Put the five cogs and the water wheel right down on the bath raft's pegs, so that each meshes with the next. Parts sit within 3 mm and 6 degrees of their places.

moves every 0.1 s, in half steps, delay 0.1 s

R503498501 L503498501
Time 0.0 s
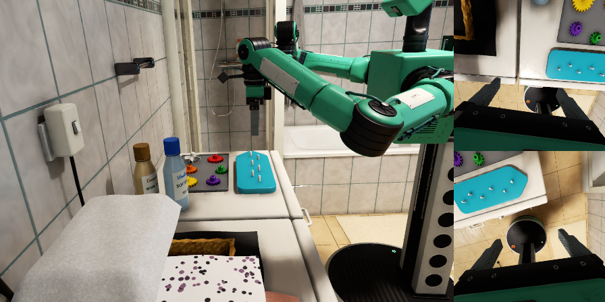C519 R559549584500600500513500599110e589530664 L518561477500600500512500599110e573544412

B500500504
B501501514
B502501528
B504502542
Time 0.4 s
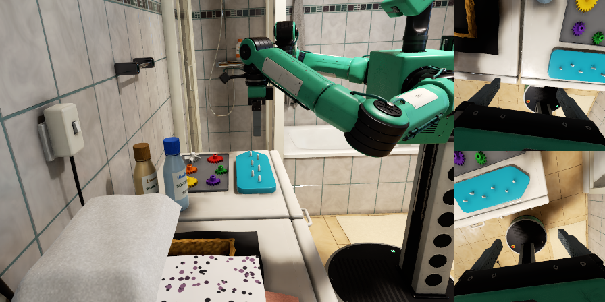C519 R557549579500600500509500600110e583530660 L521561471500600500508500600110e578544408

B504503555
B505503565
B505503571
B506504575
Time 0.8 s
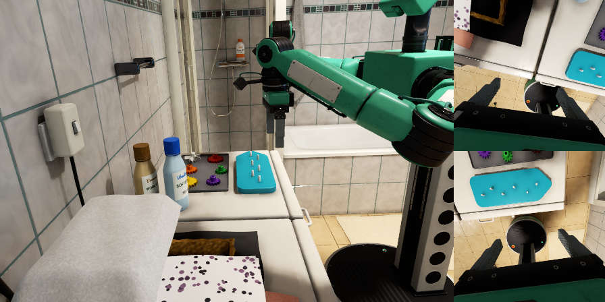C519 R549549556500600500491500600110e560530641 L532561443500600500490500600110e600544392

B506504576
B506504575
B505503570
B504503562
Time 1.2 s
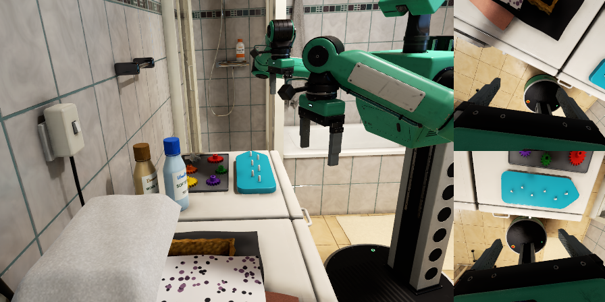C519 R545549527500600500470500595110e538530613 L553562413500600500469500595110e631544378

B504502551
B503502538
B502501524
B501501511
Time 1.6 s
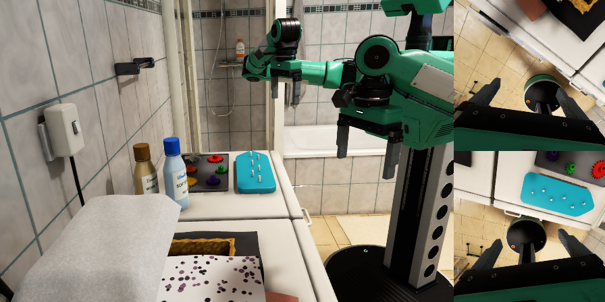C519 R546549511500600501459500591110e529530595 L567562399500600500459500591110e648544373

hold
hold
hold
hold
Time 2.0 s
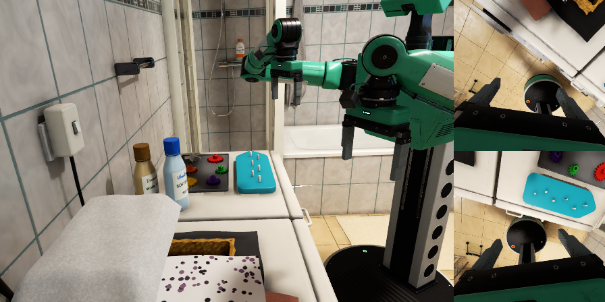C519 R546549511500600500458500591110e529530595 L568561399500600500458500591110e649544373

R481514512500502500460e505490522
R458530524500506500460e511478548
R435544536500510500460e516472566
R423552537498512501460e516486562
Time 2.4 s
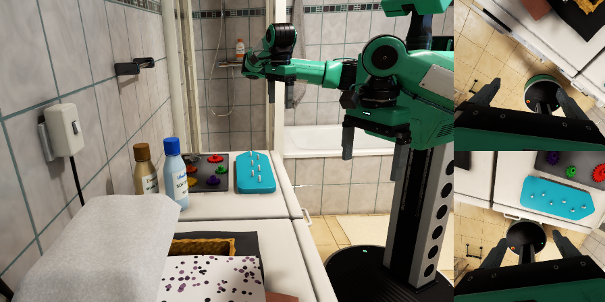C519 R540554513500600501461500592078e530527600 L568562399500600500458500591110e649544373

R416556538498512501467e511510553
R415558539500514500500
R415558541500516500500
R416558543500516500500
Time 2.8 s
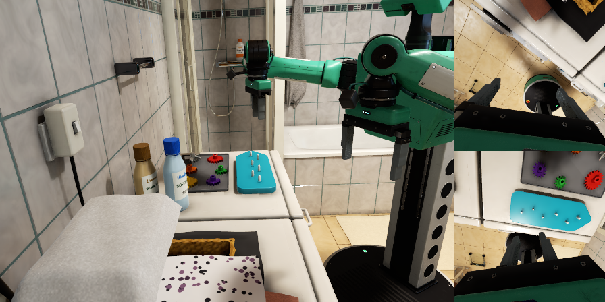C519 R520567522501600500471500596037e533530613 L568561399500600500458500591110e649544373

R418556542501516502500
R417556540499518503500
R416556538499518503500
R415558539501518502500
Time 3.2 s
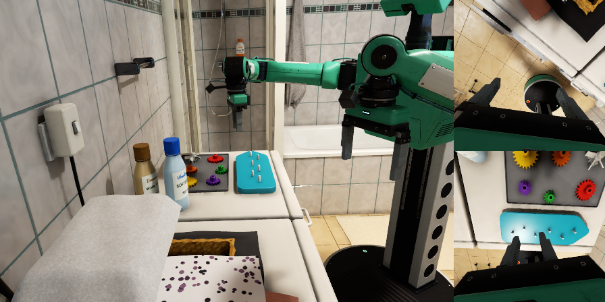C519 R502580531500600500483500599037e534536618 L568561399500600500458500591110e649544373

R414560537500518500500
R412560538498518501500
R415558539499518503500e495518489
R416556538501516502500
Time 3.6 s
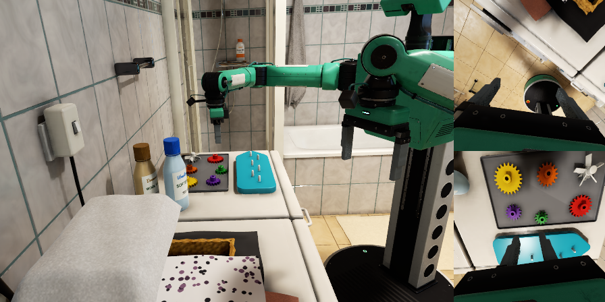C519 R484593539501600500496500600037e534541618 L567561399500600500458500591110e649544373

R419556539501516502500
R419560539499514503500e491536473
R419562539499514503500
R423560535500512500500
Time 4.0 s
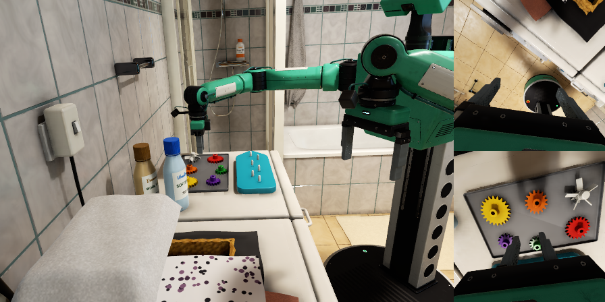C519 R466606548501600500507500600037e533547614 L568561399500600500458500591110e649544373

R439550525501508502500
R459538516499506503500
R479518506
hold
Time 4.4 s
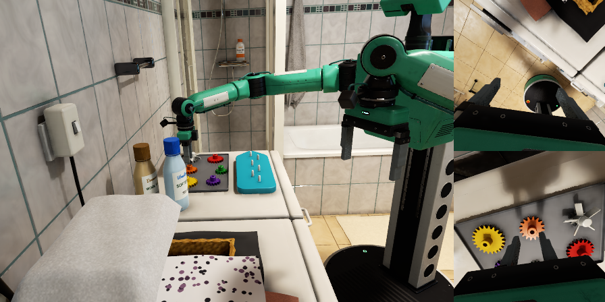C519 R456614552501600500512500599037e531551608 L567561399500600500458500591110e649544373

hold
hold
R503498501
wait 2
R504496498
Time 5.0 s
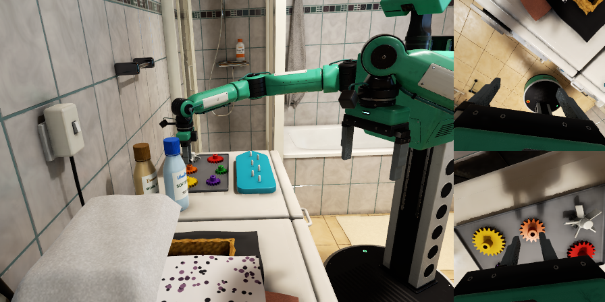C519 R456614552500600500512500599037e531551608 L568561399500600500458500591110e649544373

hold
hold
hold
R507522510
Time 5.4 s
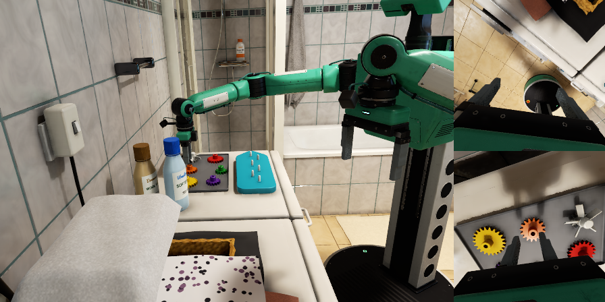C519 R456614552500600500512500599037e531551608 L568561399500600500458500591110e649544373

R510544515
R509546513502500499500
R505530504
R503514501
